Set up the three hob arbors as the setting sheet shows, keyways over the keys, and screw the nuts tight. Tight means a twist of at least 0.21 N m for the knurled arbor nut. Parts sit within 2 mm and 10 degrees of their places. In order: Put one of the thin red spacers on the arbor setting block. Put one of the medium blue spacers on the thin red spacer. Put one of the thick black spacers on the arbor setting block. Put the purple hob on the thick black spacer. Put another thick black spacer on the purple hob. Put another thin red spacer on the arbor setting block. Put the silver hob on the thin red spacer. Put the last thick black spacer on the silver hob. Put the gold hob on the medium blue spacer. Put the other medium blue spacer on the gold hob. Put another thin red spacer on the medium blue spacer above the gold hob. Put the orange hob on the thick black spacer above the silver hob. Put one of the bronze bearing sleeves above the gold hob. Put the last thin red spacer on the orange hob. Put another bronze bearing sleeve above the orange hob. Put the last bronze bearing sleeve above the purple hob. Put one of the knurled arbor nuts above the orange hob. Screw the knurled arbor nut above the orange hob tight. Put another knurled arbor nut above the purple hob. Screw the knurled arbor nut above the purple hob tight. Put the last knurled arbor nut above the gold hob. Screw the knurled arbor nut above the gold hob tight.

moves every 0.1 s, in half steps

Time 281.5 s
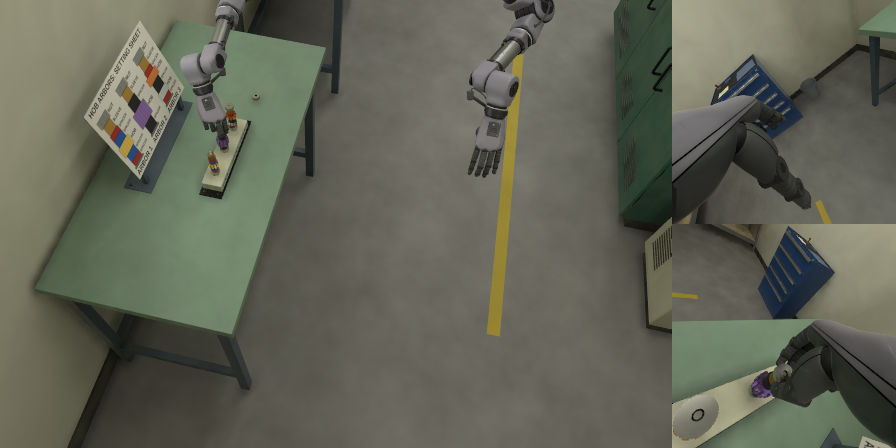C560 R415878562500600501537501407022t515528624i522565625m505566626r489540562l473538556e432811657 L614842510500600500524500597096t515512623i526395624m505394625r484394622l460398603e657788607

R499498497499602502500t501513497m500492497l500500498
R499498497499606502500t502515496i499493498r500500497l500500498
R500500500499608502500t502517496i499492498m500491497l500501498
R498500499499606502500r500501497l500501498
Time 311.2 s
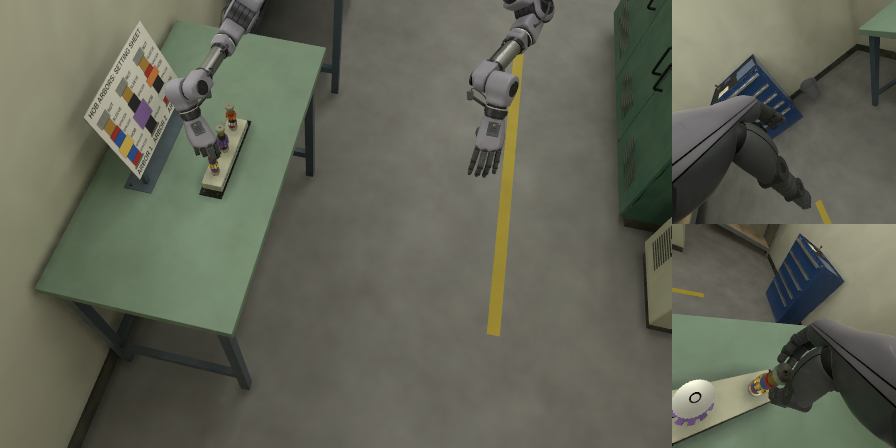C560 R409878537498600500565501424038t515520624i523573625m505573625r489540566l473538559e434814623 L614842510500600500524500597096t515512623i526395624m505394625r484394622l460398603e657788607

R498496499501380496500t500501500i500499500m500499500
R501496498501398496500t500504500i500496500m500496500
R503496497501424496500t500508500i499493500m500492500
R504496501503458499500t500510500i499490500m500490500
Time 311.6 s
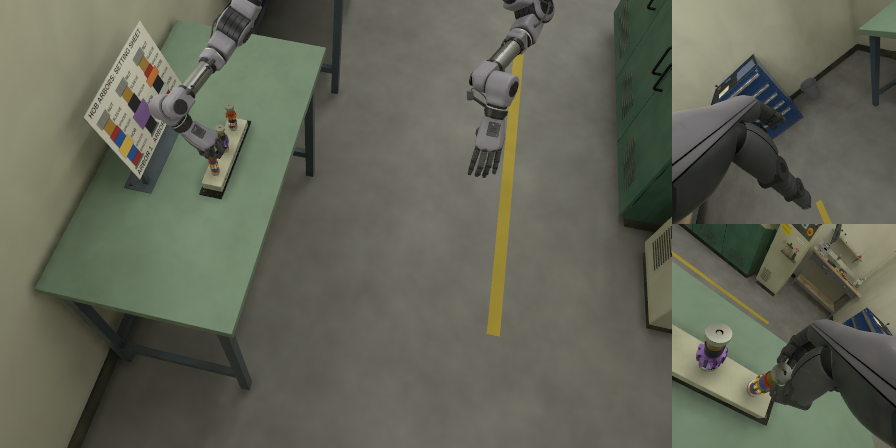C560 R409877537500600499598500479027t515525624i522568625m505568625r489540566l473538559e432802598 L614842510500600500524500597096t515512623i526395624m505394625r484394622l460398603e657788607

R502496501503482499500t501501500i500499500m500499500
Rt501506499i500498499m500499499r500500498l500500499
R500500500502506501500t502512497i500496498m500498498r500500497l500500497
R502500501502526501500t501514496i500494498m500495498
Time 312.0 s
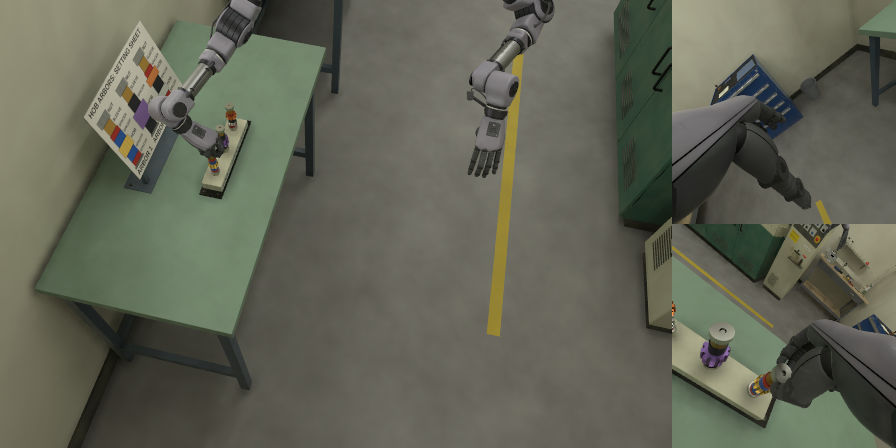C560 R409877537499600500598501479024t515527624i522567625m505566624r489540564l473538558e433800594 L614842510500600500524500597096t515512623i526395624m505394625r484394622l460398603e657788607

R502500501500550500500t501514496i499493498m500494498r500500497
R500502500500578500500r500500497l500500498
R502500501498600499500i499493499l500500498
R502500501498608499500t502513497r500500497l500500498
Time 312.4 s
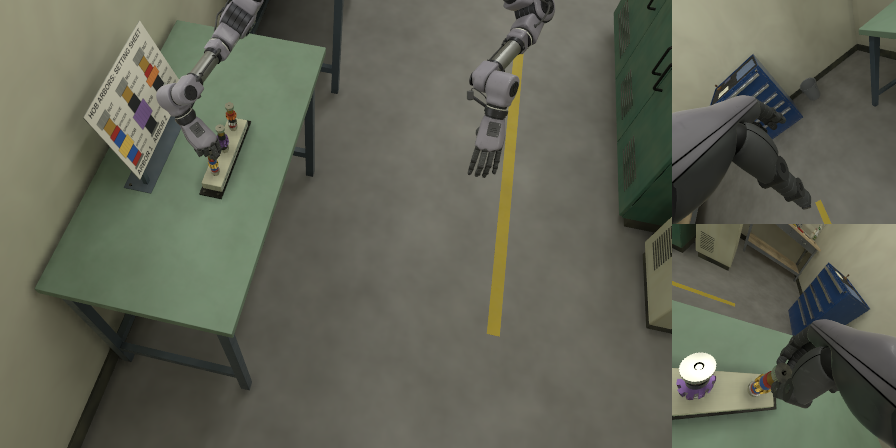C560 R409877537499600501570501428023t514528624i522566625m505565624r489540561l473538555e432810614 L614842510500600500524500597096t515512623i526395624m505394625r484394622l460398603e657788607

R503500499498610499500l500501498
R501500498498610499500r500501497l500501498
R501500498496612501500
R501500498497614501500r500501498l500501498
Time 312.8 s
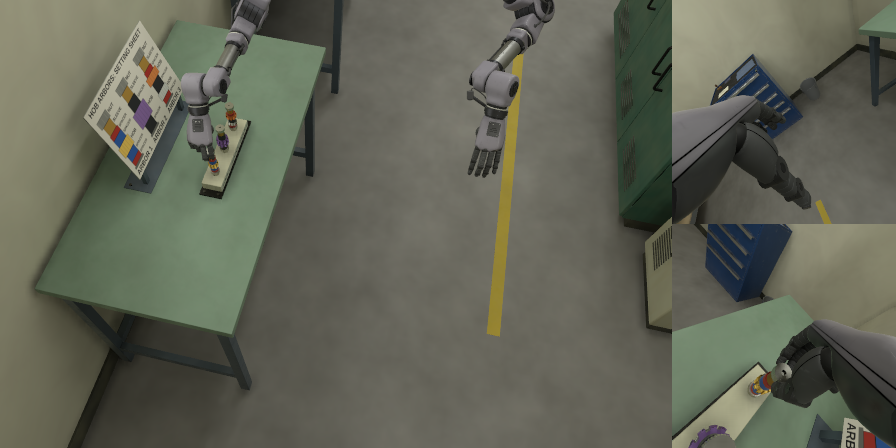C560 R409877537501600501498501400022t514528624i522566625m505565624r488541557l473539553e441819632 L614842510500600500524500597096t515512623i526395624m505394625r484394622l460398603e657788607

R501500498497610501500
R501500498499610502500
R501500498499612504500r500501499l500501499
R499500497501610504500
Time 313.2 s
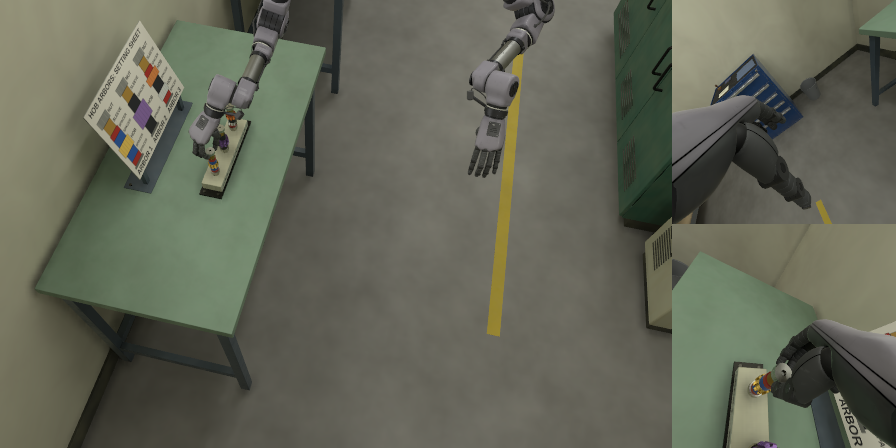C560 R409877537501600500428501431022t514528624i522566625m505565624r488542556l472540551e458824629 L614842510500600500524500597096t515512623i526395624m505394625r484394622l460398603e657788607

R499500497501610503500
R499500497501612503500
R499500497501610503500
R498500499501610503500
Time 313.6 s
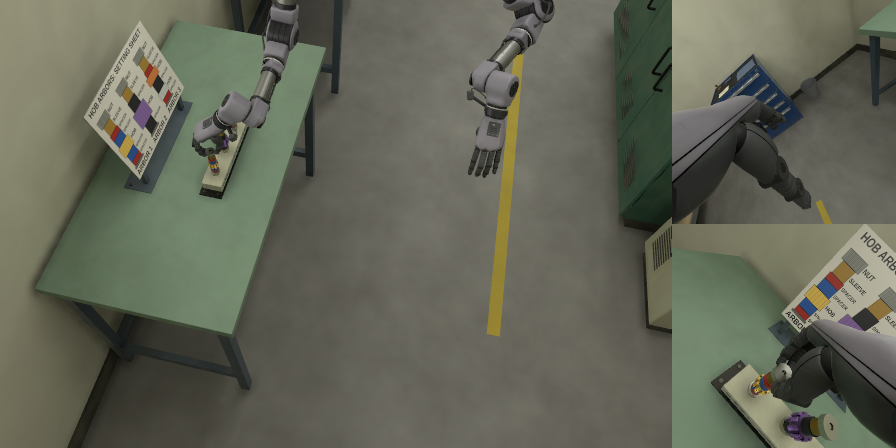C560 R409877537501600499400501504022t514528624i522566625m505565624r488542556l472540551e466822614 L614842510500600500524500597096t515512623i526395624m505394625r484394622l460398603e657788607

R498500499502612501500
R498500499502610501500
R498500499502608501500
R500500500502594501500t503514496m500495499r500501500
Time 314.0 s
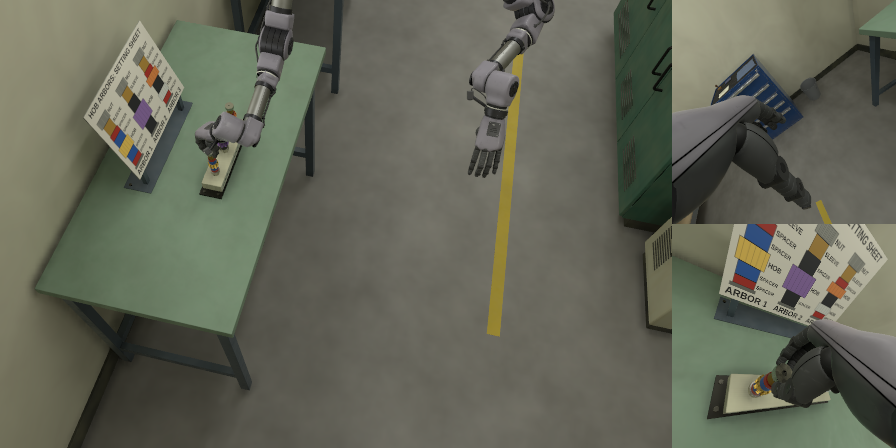C560 R409877537500600499431501572022t513528624i522566625m505565624r488542556l472540551e463812592 L614842510500600500524500597096t515512623i526395624m505394625r484394622l460398603e657788607

R499498502502570501500t503511497i500495498m500496499
R499498502503538499500t501503499i500498499m500498499r500501500
Rt500499500i500501500m500500499r500499500
Rm500501500
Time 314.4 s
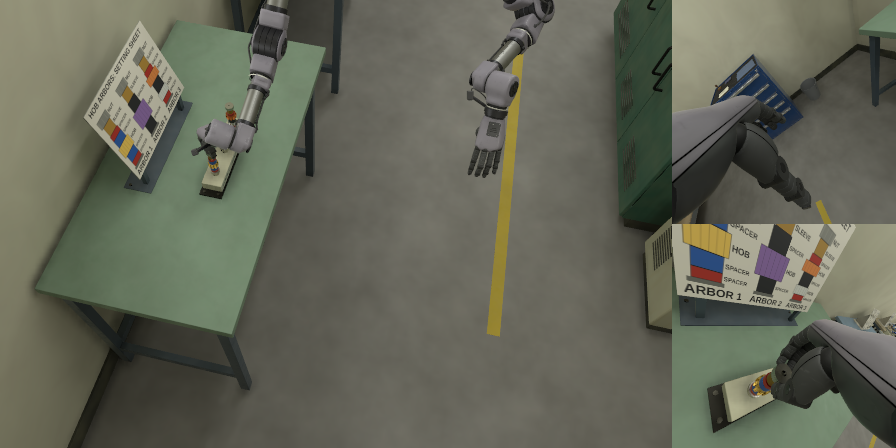C560 R409877537500600500450500587025t514526624i522567625m505566624r488543556l472540551e459804583 L614842510500600500524500597096t515512623i526395624m505394625r484394622l460398603e657788607

Rt500499500
Ri500501500m500501500
Rt500498500i500503500m500503500
Rt500495500i500505500m500506500r500499503l500499502
R500500500500488500500t501495500m500505501r500499505l500499504
R500500500500462500500t501497500r500499505l500499504
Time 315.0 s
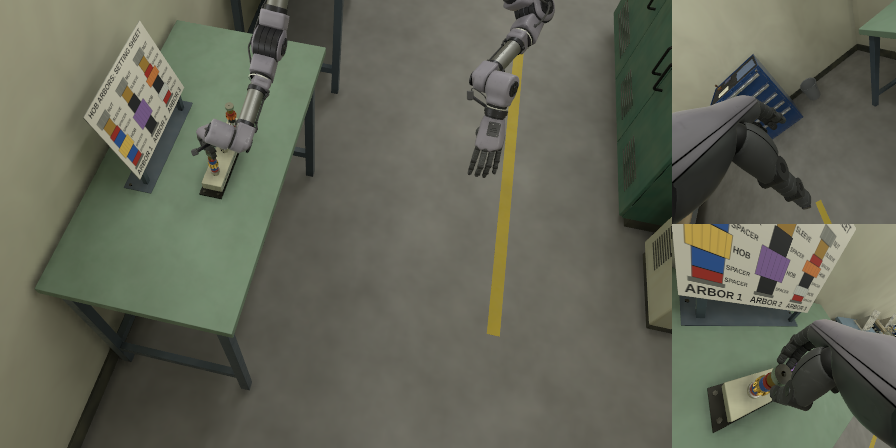C560 R408877537500600500447500585035t514522624i523572625m505571625r488541558l472540553e459805583 L614842510500600500524500597096t515512623i526395624m505394625r484394622l460398603e657788607

R502502501500432500500i500501500m500501501r500499506l500499505
R502504501500404500500m500501500r500499505l500499504
R502502501500386500500r500500504l500499504
R502502501500376500500l500499502
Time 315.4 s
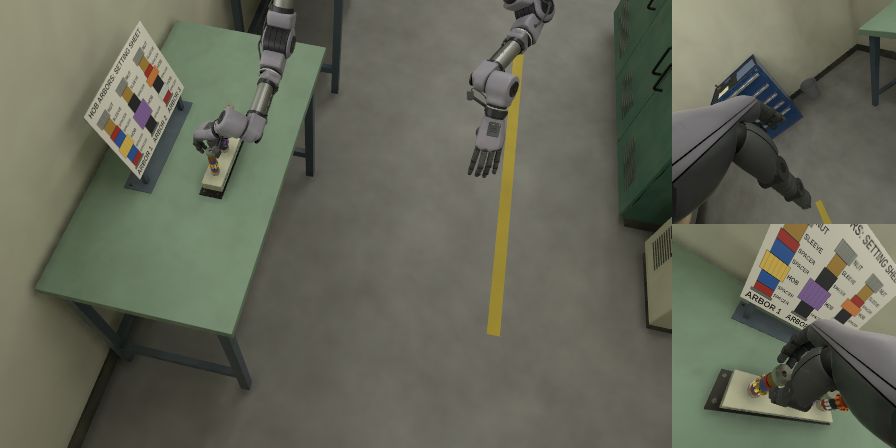C560 R409877537501600500408501538037t514521624i523572625m505573625r489540565l473538558e465817601 L614842510500600500524500597096t515512623i526395624m505394625r484394622l460398603e657788607

R500500500497376501500r500500501
R500500500497376501500
R499500502497378501500
R500500500498378499500
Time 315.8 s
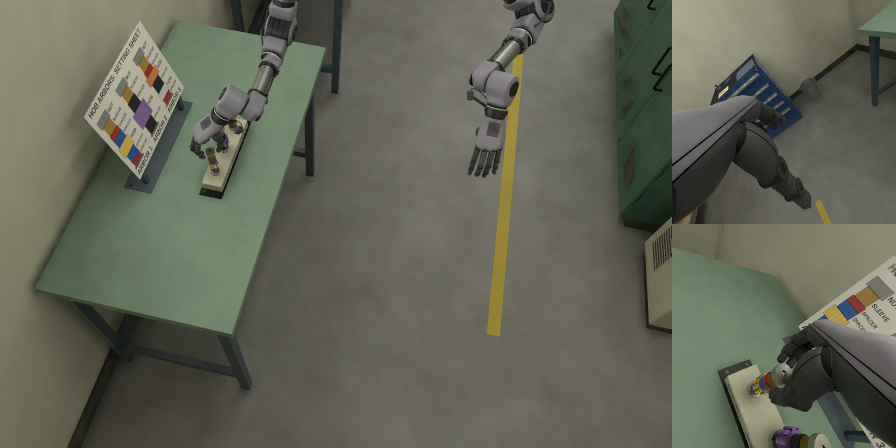C560 R409878537500600501412501453037t515521624i523572625m505573625r489540566l473538559e464824623 L614842510500600500524500597096t515512623i526395624m505394625r484394622l460398603e657788607

R500498500498376499500
R500498500498376499500
R500498500499376497500
R500498500499376497500
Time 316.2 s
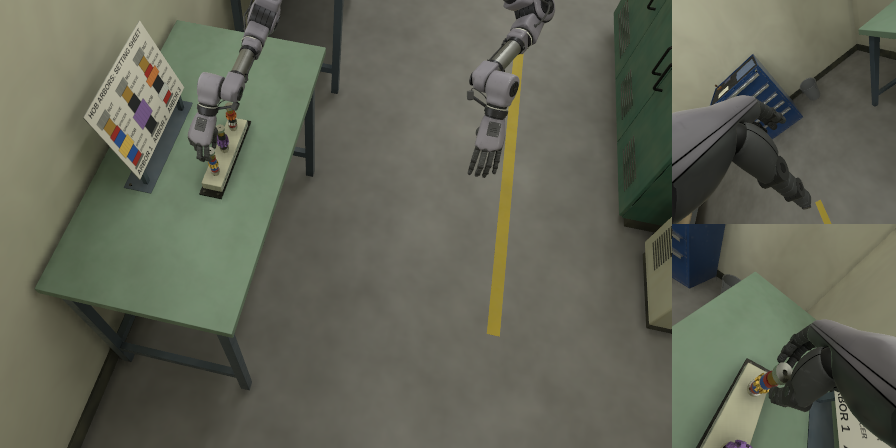C560 R409878537499600502480501402037t515521624i523572625m505573625r489540566l473538559e448822633 L614842510500600500524500597096t515512623i526395624m505394625r484394622l460398603e657788607

R499496497499376496500
R500498500499378496500
R499496497499380496500
R498498499501378496500
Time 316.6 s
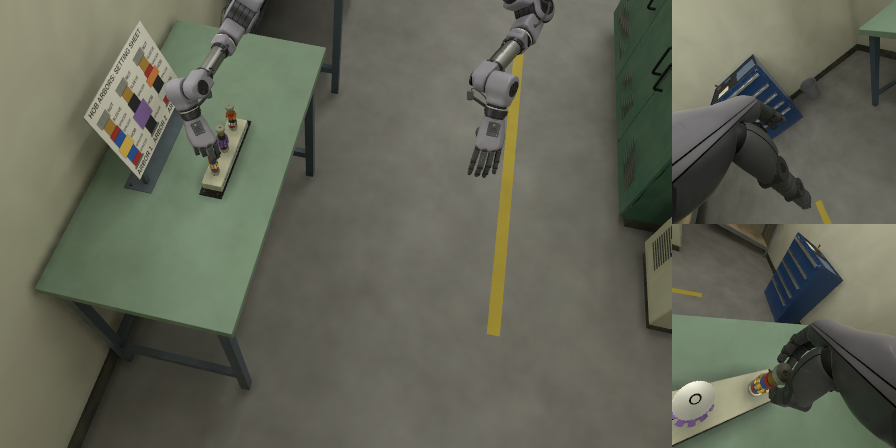C560 R409878537498600501563502423037t515521624i523572625m505573625r489540566l473538559e434813621 L614842510500600500524500597096t515512623i526395624m505394625r484394622l460398603e657788607

R499496497501388496500t500503500i500497500m500497500
R501496498501408496500t500506500i499494500m500494500
R504496501501436496500t500509500i499491500m500491500
R504496499503466499500t500509500i500495500m500495500
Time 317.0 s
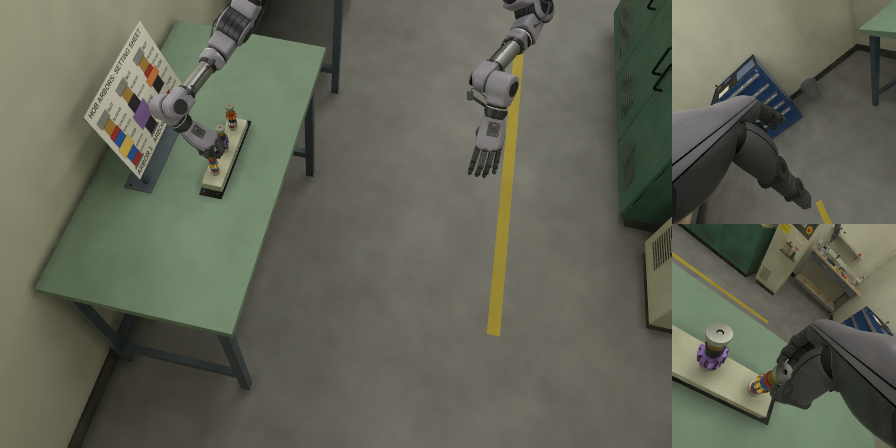C560 R409878537500600499598500478027t515526624i522567625m505568625r489540566l473538559e433801596 L614842510500600500524500597096t515512623i526395624m505394625r484394622l460398603e657788607

Rt501500500i500499500m500495500
Rt501504499i500498499m500499499
R502500501501512498500t501510497i500494498m500496498r500500498l500500498
R500500500500536500500t501514496i499493498m500495497r500500497
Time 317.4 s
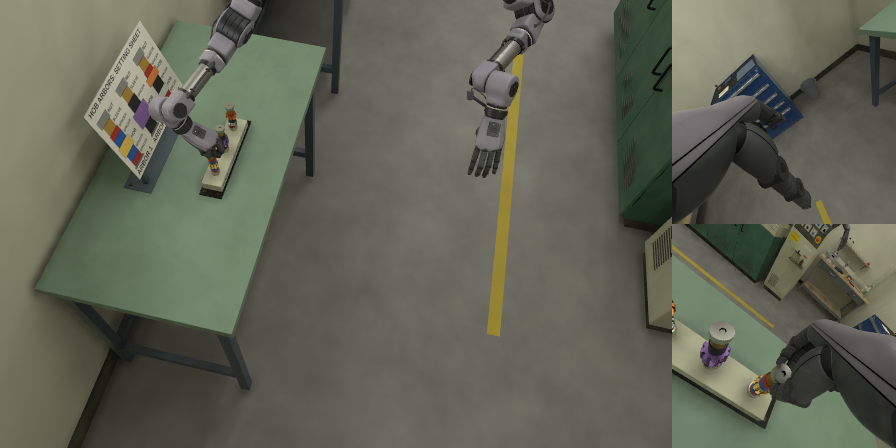C560 R409877537500600500598500480024t515526624i522566625m505565625r489540565l473538559e433800595 L614842510500600500524500597096t515512623i526395624m505394625r484394622l460398603e657788607

R499502502500562500500m500496498l500500497
R500500500500588500500t501514496i499493498m500495498r500500497
R500500500498604499500t502515496i499492498m500494498r500500497l500500498
R502500501498610499500l500500498
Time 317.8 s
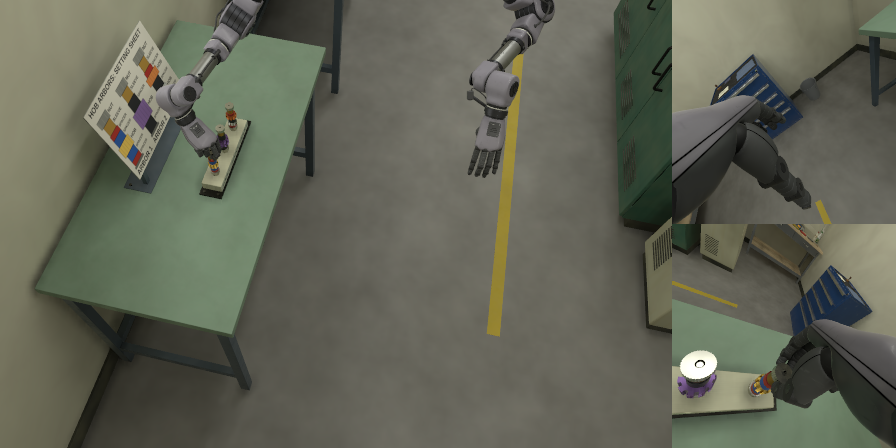C560 R409878537499600501572501430022t514528624i522565625m505565624r489540561l473538556e433811616 L614842510500600500524500597096t515512623i526395624m505394625r484394622l460398603e657788607

R503500499498612499500r500500497l500500498
R501500498497610501500l500501498
R501500498497612501500
R501500498497612501500r500501498l500501498
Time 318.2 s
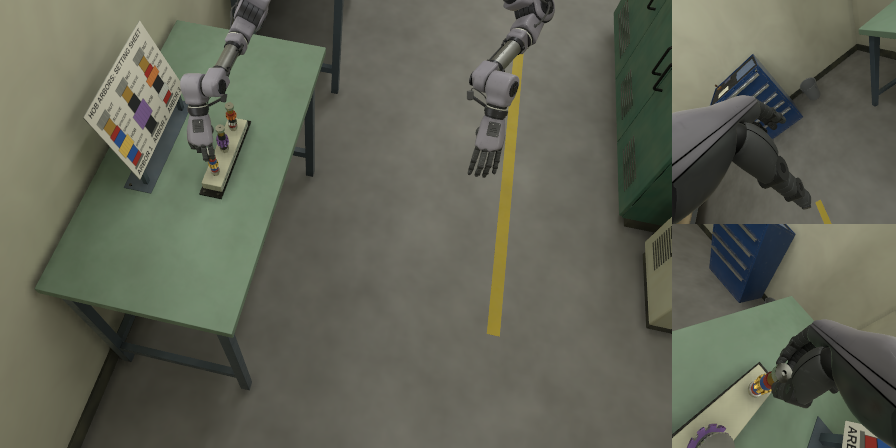C560 R409878537501600501500501400022t514528624i522565625m505565624r489540559l473538553e443819632 L614842510500600500524500597096t515512623i526395624m505394625r484394622l460398603e657788607

R501500498497610501500
R501500498499610504500
R499500497501610503500t504514496r500501499l500501499
R499500497501610503500
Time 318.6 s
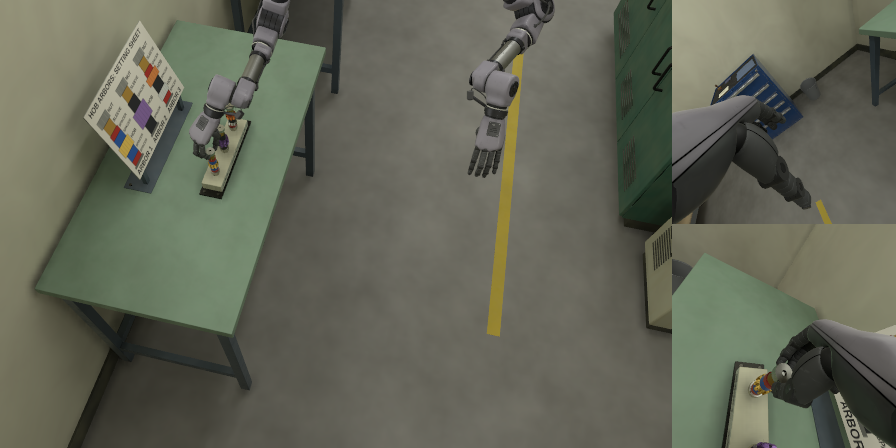C560 R409878537501600500429501430022t514528624i522565625m505565624r488541557l473539552e459824628 L614842510500600500524500597096t515512623i526395624m505394625r484394622l460398603e657788607

R498500499501610503500
R500500500501610503500r500501499l500501499
R499500497501612503500
R499500497501612503500
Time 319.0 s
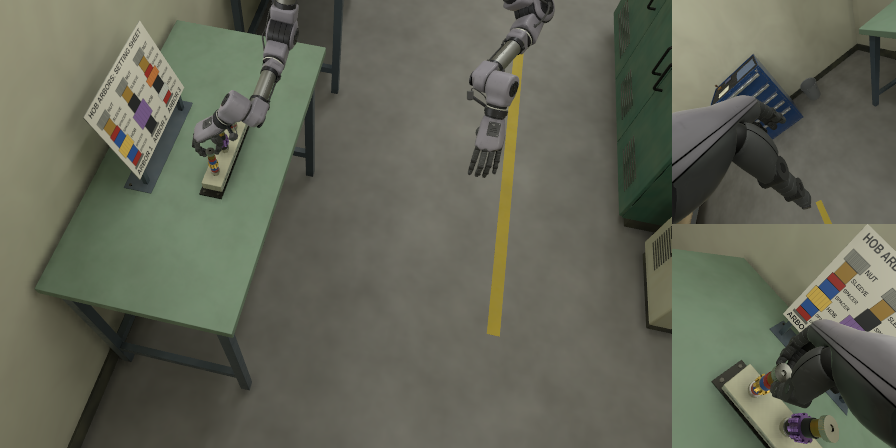C560 R409878537501600499400501501022t515527624i522565625m505565624r488542556l472540551e466822612 L614842510500600500524500597096t515512623i526395624m505394625r484394622l460398603e657788607

R498498499502612501500
R500498500503612499500
R500498500504602499500
R500498500504582501500
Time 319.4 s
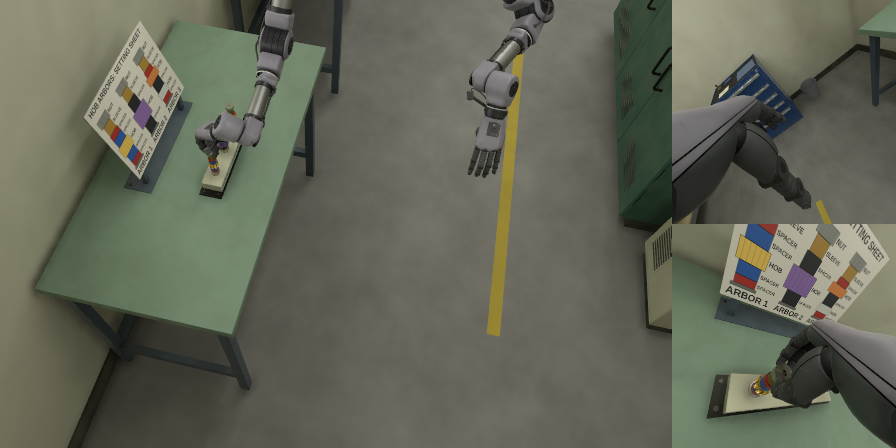C560 R409878537500600499430501572022t515527624i522565625m505565624r488543556l472540551e462811590 L614842510500600500524500597096t515512623i526395624m505394625r484394622l460398603e657788607

R500498500502556501500t501508498i500496499m500497499
Rt500501500i500499500m500499500
Rt500499500i500501500m500501500
hold
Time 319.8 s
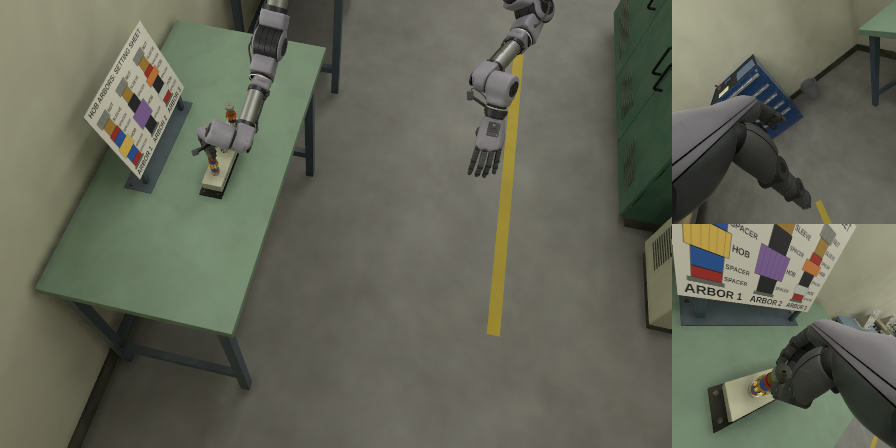C560 R409878537500600500450500586025t514526624i522566625m505566625r488543556l472540551e459804583 L614842510500600500524500597096t515512623i526395624m505394625r484394622l460398603e657788607

Rt501499500i500501500m500501500
Ri500501500m500501500
Rt500496500i500505500m500505500
Rt500495500i501506500m500506500r500498504l500498504
R500500500500482500500t500496500r500497506l501497505
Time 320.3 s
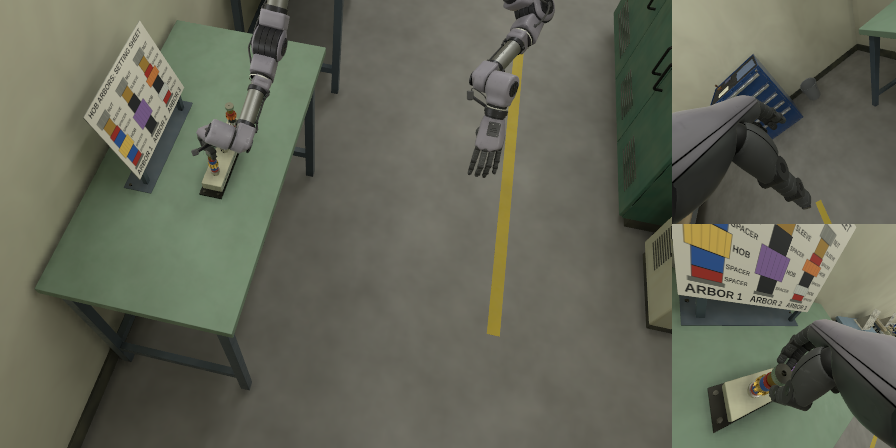C560 R409877537500600500449500586035t515522624i523572625m505571625r488541558l472539552e459804582 L614842510500600500524500597096t515512623i526395624m505394625r484394622l460398603e657788607

R500500500500454500500r500497507l501498506
R501502503500422500500r500499506l500499505
R502502501500398500500r500500504l500500504
R502502501500382500500r500501503
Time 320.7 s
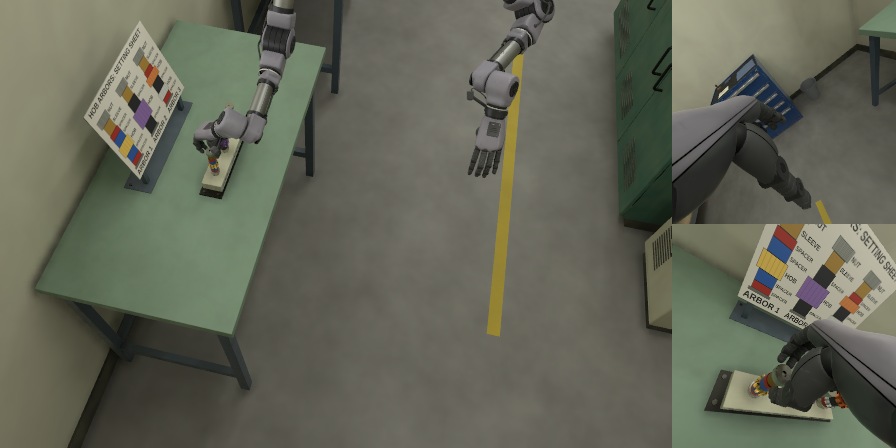C560 R409878537501600500409500542037t515521624i523573625m505573625r489540565l473538559e465815597 L614842510500600500524500597096t515512623i526395624m505394625r484394622l460398603e657788607

R502502501500380500500
R500500500499376502500
R500500500497376501500
R499500502498378499500
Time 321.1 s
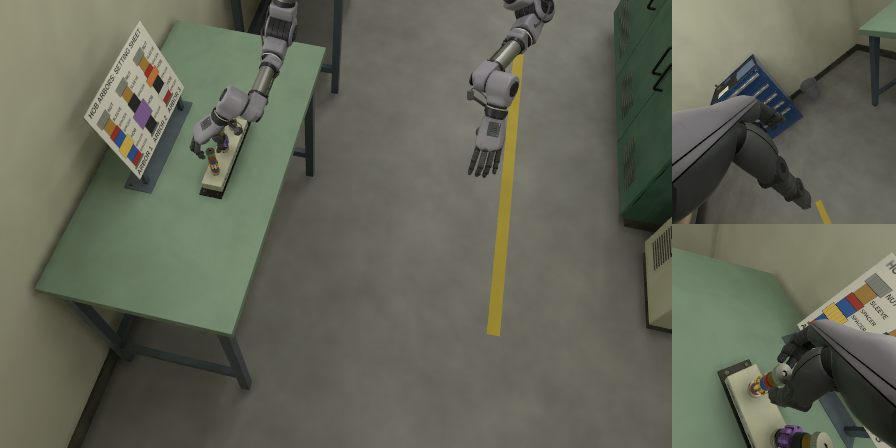C560 R409878537500600501410501456037t515521624i523573625m505573625r489540566l473538559e465824619 L614842510500600500524500597096t515512623i526395624m505394625r484394622l460398603e657788607

R499498502498378499500
R500498500498376499500
R500500500498380499500
R500500500499378497500
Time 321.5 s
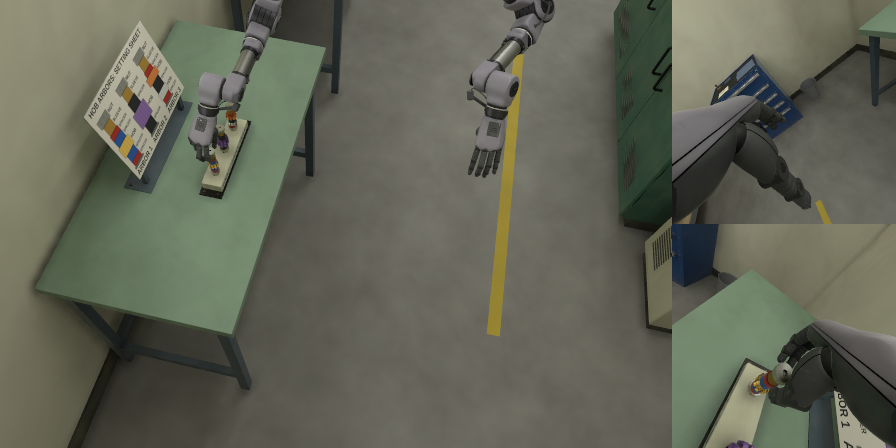C560 R409878537498600501476501403037t515520624i523573625m505573625r489540566l473538559e451823632 L614842510500600500524500597096t515512623i526395624m505394625r484394622l460398603e657788607

R498498499499382496500
R499496497499382496500
R499496497499382496500
R500498500499376496500
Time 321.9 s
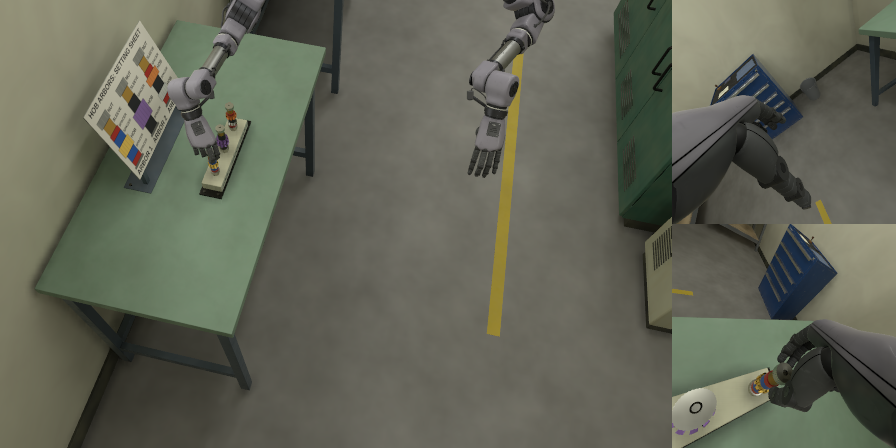C560 R409878537498600501559502419037t515520624i523573625m505573625r489540566l473538559e435815625 L614842510500600500524500597096t515512623i526395624m505394625r484394622l460398603e657788607

R498498499499378496500
R501496498501392496500t500503500i500496500m500497500
R503494497501410496500t500507500i499493500m500494500
R504496499503442499500t500510500i499490500m500491500
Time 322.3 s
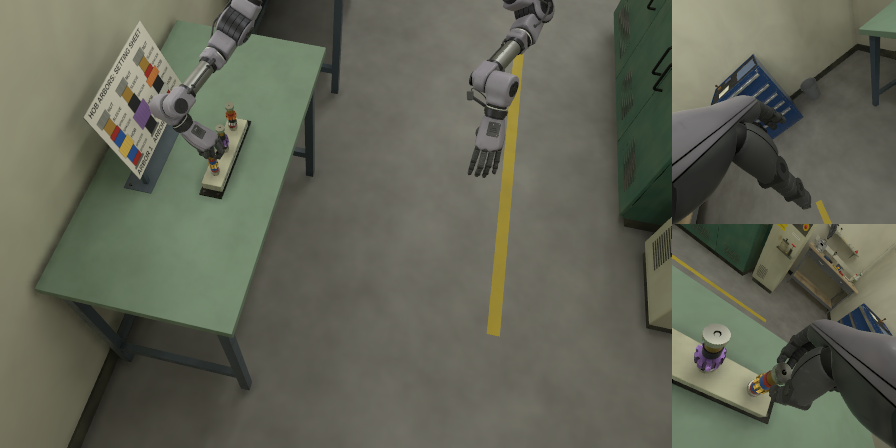C560 R409878537500600499597500477029t515525624i522568625m505569625r489540566l473538559e433803599 L614842510500600500524500597096t515512623i526395624m505394625r484394622l460398603e657788607

R504498501503474499500t500501500i500499500m500500501
Rt501506499i500498499m500499499r500500499l500500499
Rt502512497i500495498m500497498r500500497l500500497
R500500500500516500500t502515496i499493498m500494497
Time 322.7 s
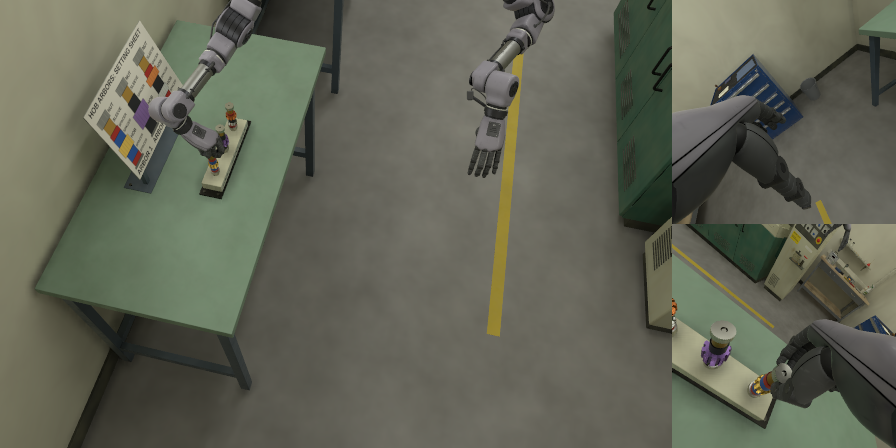C560 R409878537500600500598500482024t515527624i522566625m505566624r489540564l473538557e433800593 L614842510500600500524500597096t515512623i526395624m505394625r484394622l460398603e657788607

R500500500500540500500r500500497
R500500500500568500500t501514496i499492498m500495499r500500497l500500498
R502500501500592500500l500500498
R502500501498606499500r500500497l500500498
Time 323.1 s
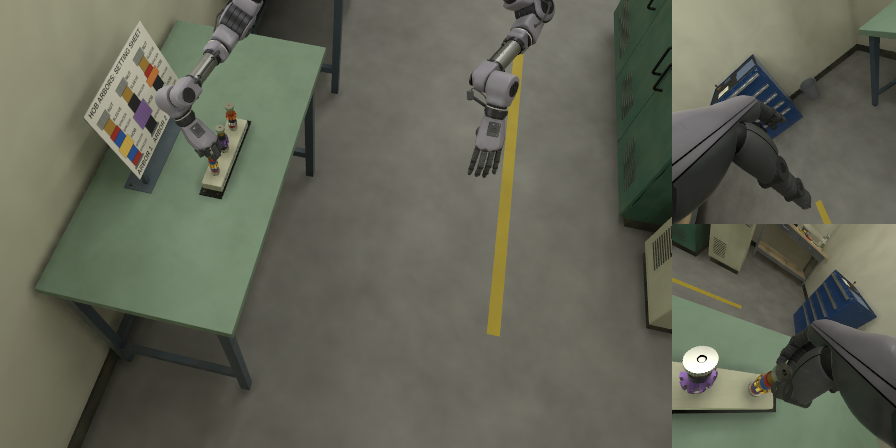C560 R409878537499600501576501435022t514528624i522566625m505565624r489540561l473538555e432809611 L614842510500600500524500597096t515512623i526395624m505394625r484394622l460398603e657788607

R503500499498608499500r500501497l500501498
R501500498498612499500
R501500498498610499500t503514496r500501497l500501498
R501500498497612501500
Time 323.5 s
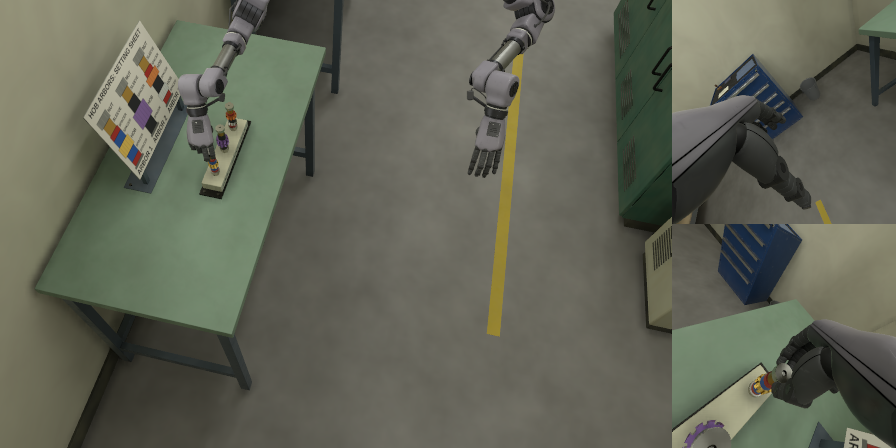C560 R409878537501600501507501400022t514528624i522566625m505565624r488542557l473539553e440818631 L614842510500600500524500597096t515512623i526395624m505394625r484394622l460398603e657788607

R501500498497610501500
R501500498497612503500r500501499l500501499
R501500498499612504500
R501500498501612503500
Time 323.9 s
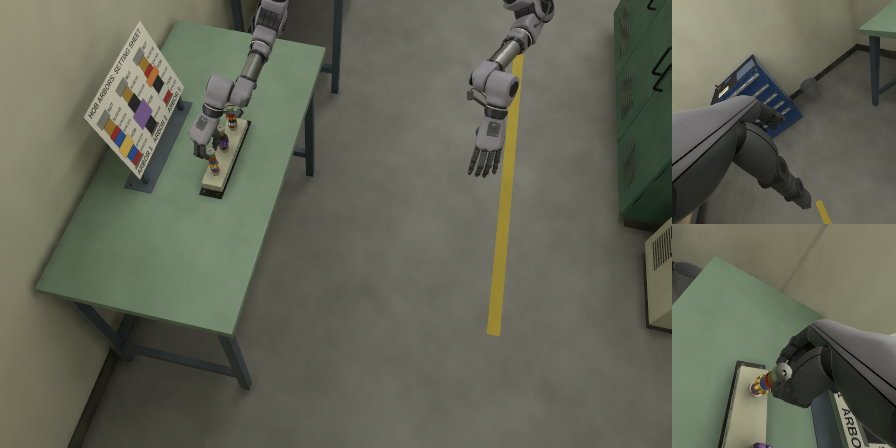C560 R409878537501600500433501425022t514528624i522566625m505565624r488542556l472540552e456824631 L614842510500600500524500597096t515512623i526395624m505394625r484394622l460398603e657788607

R499500497501612503500
R499500497501612503500
R499500497501612503500
R499500497501610503500
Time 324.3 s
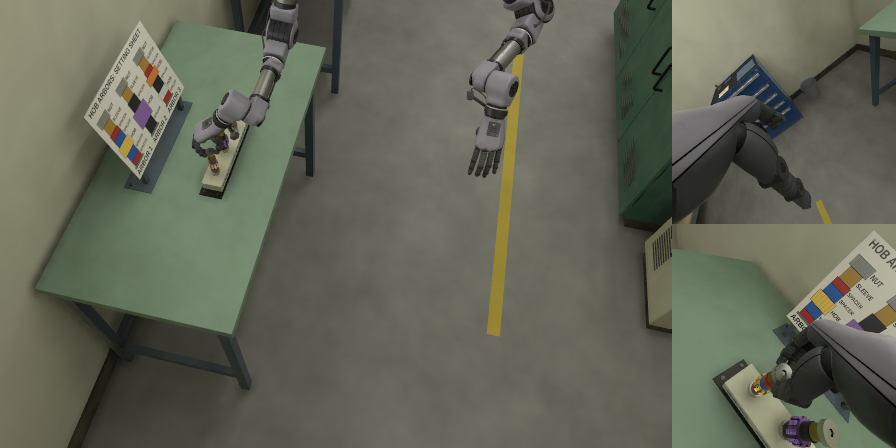C560 R409878537501600499400501496022t514528624i522566625m505565624r488543556l472540552e466823616 L614842510500600500524500597096t515512623i526395624m505394625r484394622l460398603e657788607

R498498499502612501500
R498498499502610501500
R498500499502612501500
R500498500502600501500
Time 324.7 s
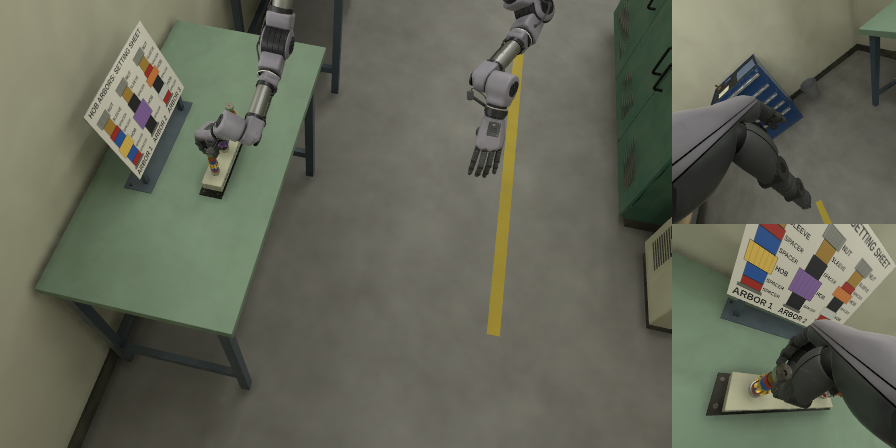C560 R409878537500600499426501568022t514528624i522566625m505565624r488543556l472540552e464814594 L614842510500600500524500597096t515512623i526395624m505394625r484394622l460398603e657788607

R500498500502580501500t503513497l500501499
R499498502503550499500t501506499i500497499m500498499
R499498502503522499500t500499500i500499500m500499500l500499500
Ri500501500m500501500l500499501
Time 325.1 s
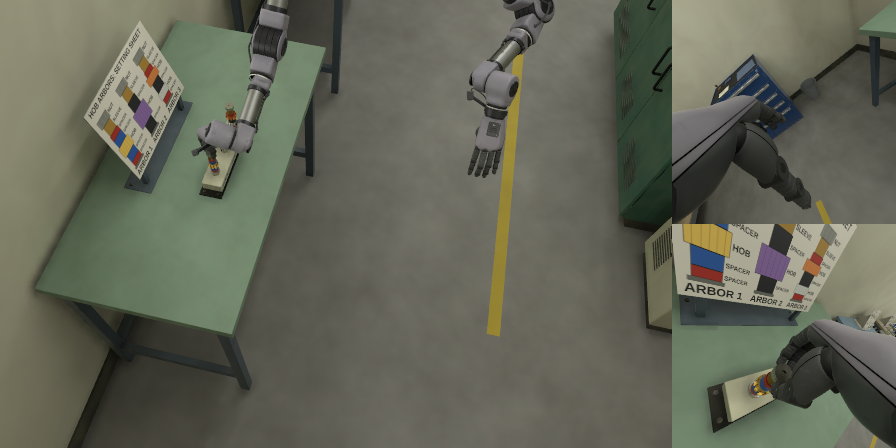C560 R409878537500600500450500587025t514526624i522566625m505565624r488543556l472540551e459804583 L614842510500600500524500597096t515512623i526395624m505394625r484394622l460398603e657788607

hold
Rt500500499i500501500m500502500
Rt500499500i500502500m500502500
Rt500496500i500504500m500504500
R500500500500498500500t500496500
R500500500500478500500t500497500m500503500r500499502l500500501
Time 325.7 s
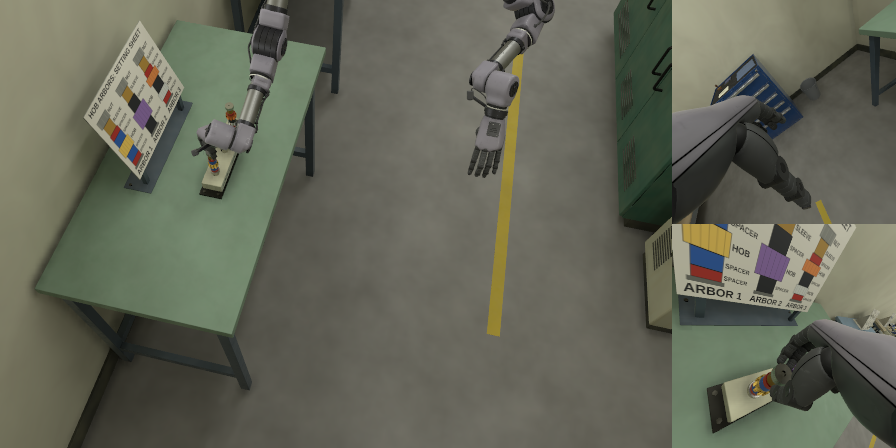C560 R409878537500600500449500586032t514523624i523570625m505569624r488543556l472540552e459804582 L614842510500600500524500597096t515512623i526395624m505394625r484394622l460398603e657788607

R501500498500452500500t501499500i500502500m500503500r500499505l500499504
R502502501500422500500r500499505l500499505
R500502500500400500500m500502501r500499506l500499505
R502502501500390500500t500499501r500499505l500499504
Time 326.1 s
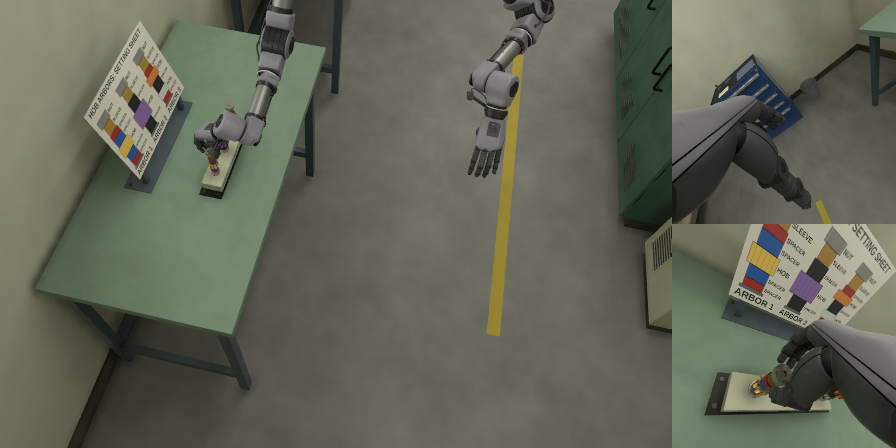C560 R409878537500600500413500550036t515521624i523572625m505572625r488541561l473539557e465815597 L614842510500600500524500597096t515512623i526395624m505394625r484394622l460398603e657788607

R502500501500386500500r500499504
R500500500497384501500r500499503
R500500500497386501500
R500500500498386499500r500500501
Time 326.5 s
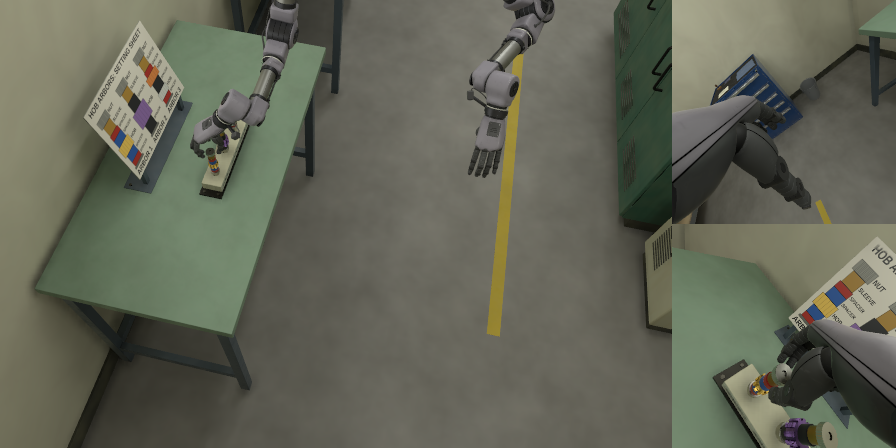C560 R409878537500600501404500471037t514520625i523572625m505573625r489540566l473538559e465824618 L614842510500600500524500597096t515512623i526395624m505394625r484394622l460398603e657788607

R500498500498384499500
R500498500498384499500
R500500500498386499500
R500500500499384497500
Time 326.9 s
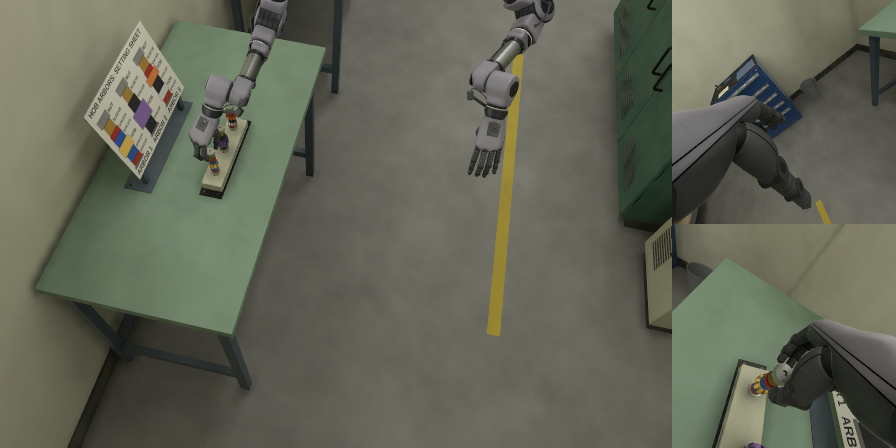C560 R409878537499600501457501410037t514520625i523572625m505573625r489540566l473538559e454823632 L614842510500600500524500597096t515512623i526395624m505394625r484394622l460398603e657788607

R500498500499386497500
R499496497499386496500
R499498497499386496500t501503500m500498500
R498496499499406496500t501506500i500496500m500495500
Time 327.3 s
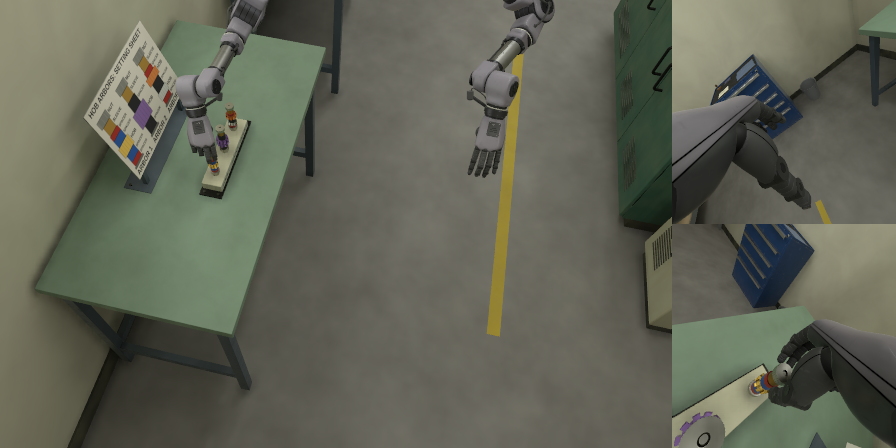C560 R409878537498600501536502407037t515521625i523572625m505573625r489540566l473538559e437816628 L614842510500600500524500597096t515512623i526395624m505394625r484394622l460398603e657788607

R500496500499428496500t500509500i499493500m500492500
R502498501499456496500t500506500i499490500m500495500
R501498498501482498500t500505500i500496500m500495500
Rt500500499i500498500m500499500
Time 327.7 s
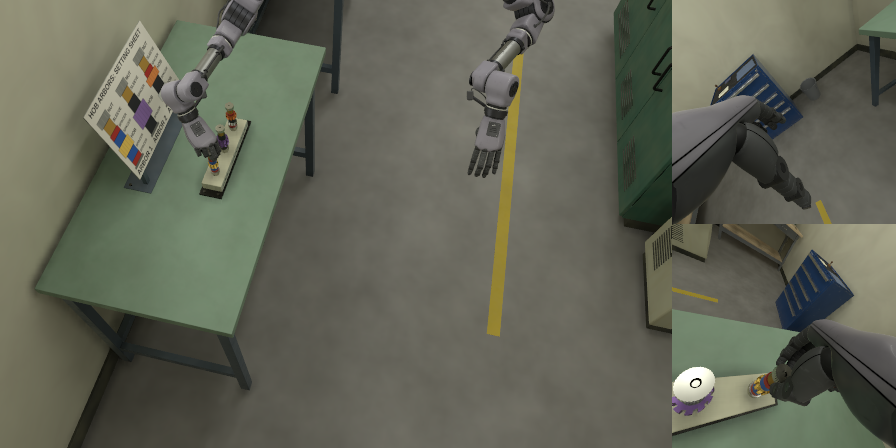C560 R409878537499600500566500425025t515526625i522565626m505566626r489540566l473538559e433812620 L614842510500600500524500597096t515512623i526395624m505394625r484394622l460398603e657788607

R501500498501504498500t500507498m500497499r500500499
R500500500501524498500t500514496i500496499m500495498r500500497l500500498
R500500500500550500500t501519495i500494498m500493497
R501500498499578502500i499493498r500500497l500500497
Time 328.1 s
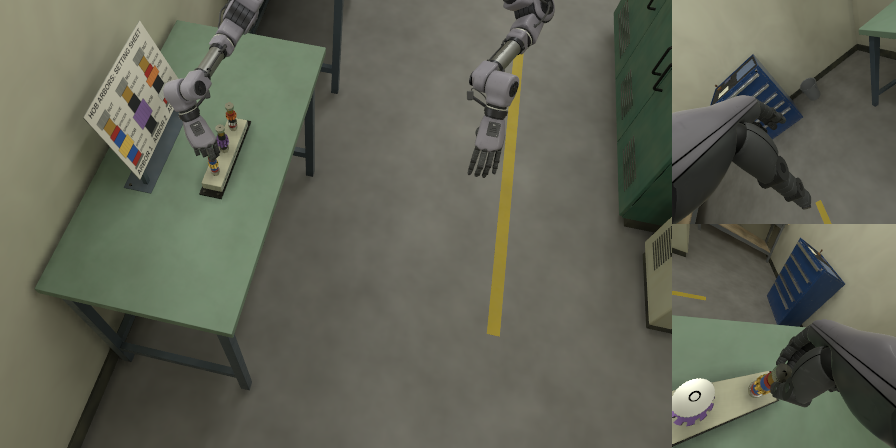C560 R409878537500600501552501415022t514528624i522565625m505565625r489540564l473538558e434814624 L614842510500600500524500597096t515512623i526395624m505394625r484394622l460398603e657788607

R501500498499600502500m500492497r500500497
R501500498498614499500l500500498
R499500497497616501500r500500497l500500498
R499498497499614502500r500500497l500500498
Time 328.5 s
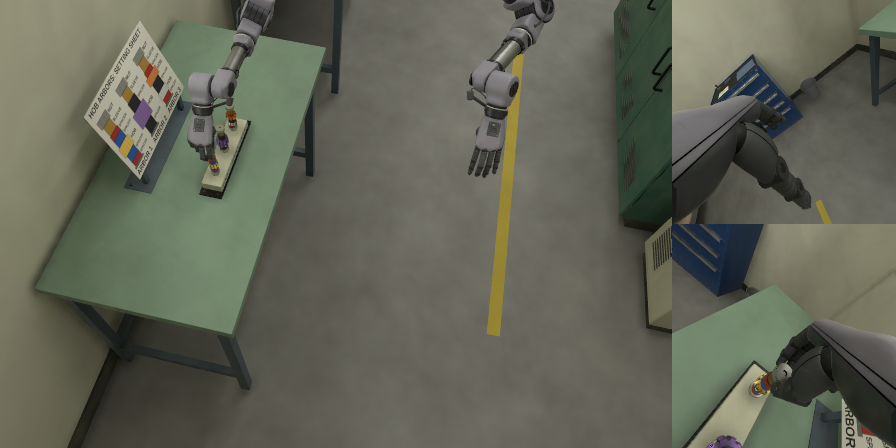C560 R409878537501600501479501402022t515528624i522565625m505565625r489540561l473538555e448821633 L614842510500600500524500597096t515512623i526395624m505394625r484394622l460398603e657788607

R501498498499614502500
R499500497499616502500i499492498r500501497l500501498
R498500499501616503500
R498500499501614503500
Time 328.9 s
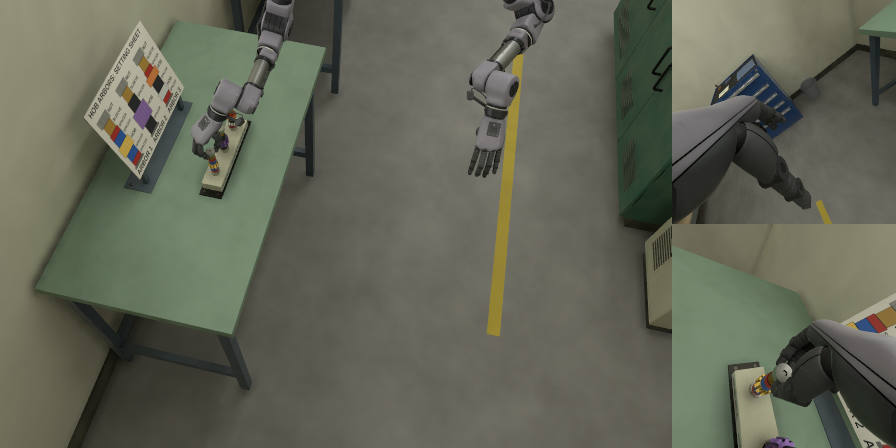C560 R409878537501600499414501449022t514528624i522565625m505565625r488541557l473539553e463824624 L614842510500600500524500597096t515512623i526395624m505394625r484394622l460398603e657788607

R498500499503614503500t503516496r500501499l500501498
R500500500504616501500
R499500502502616501500
R499500502502618501500
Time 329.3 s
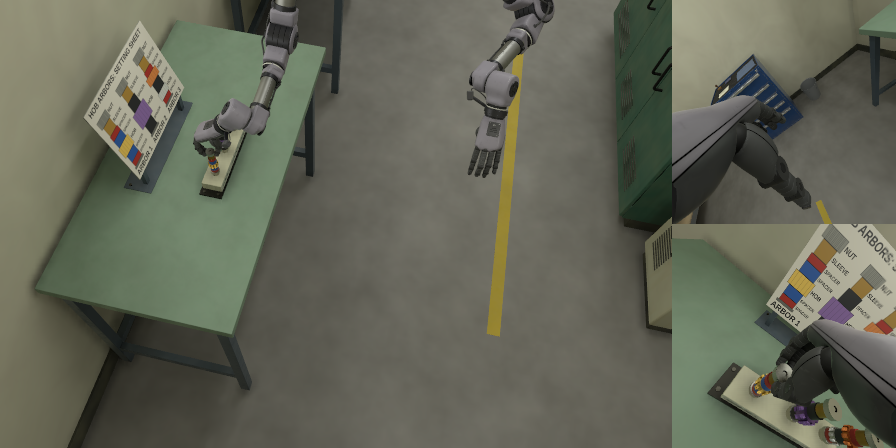C560 R409878536500600498404501528022t514528624i522565625m505565625r488542556l472539551e466819604 L614842510500600500524500597096t515512623i526395624m505394625r484394622l460398603e657788607

R499500502504612499500
R501498503504598499500
R503498503503574499500t505514497i500495499m500493498r500501500l500501500
R503498503503544499500t503505499i500498499m500497499
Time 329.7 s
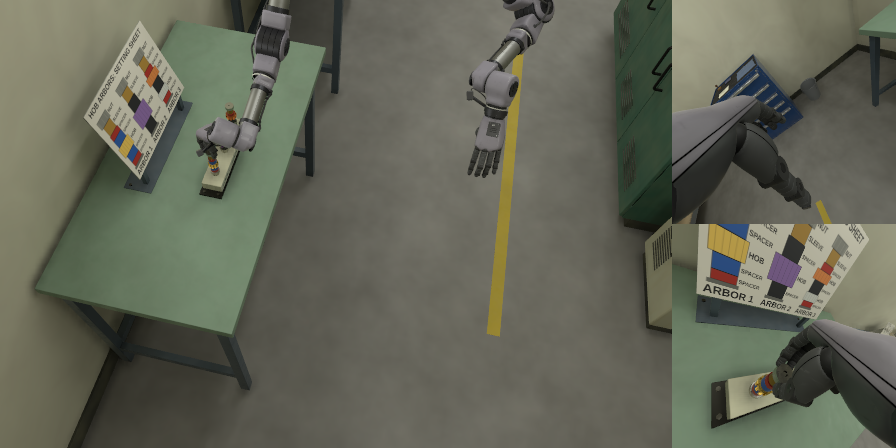C560 R408878537499600499444500583022t511528624i522565625m505566625r488542556l472540551e460806585 L614842510500600500524500597096t515512623i526395624m505394625r484394622l460398603e657788607

Rt501500500i500499500m500501500r500499500l500499500
Rt501499500i500500499r500499500l500499500
Rt501499500
Rt501499500i500501500m500501500
